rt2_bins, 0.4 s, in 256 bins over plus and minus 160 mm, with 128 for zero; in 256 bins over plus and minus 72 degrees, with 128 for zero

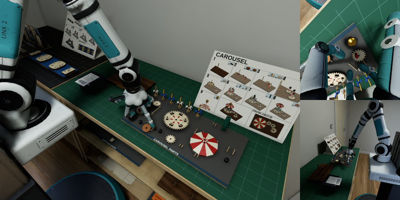R 424 -166 70, 22 6 -97, 98 -2 22, 48, tips 0 -32 132, 113 -37 129, 19 26 132, -19 26 133, -112 -37 129. Base. Camera -31 -570 644, 61 45 -65, 60 -80 1

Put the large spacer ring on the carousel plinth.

0 105 76 119 128 125 119 177 128 128 128 128 128 128 128 128 128 128 128 128 128 128 128 128 128 128
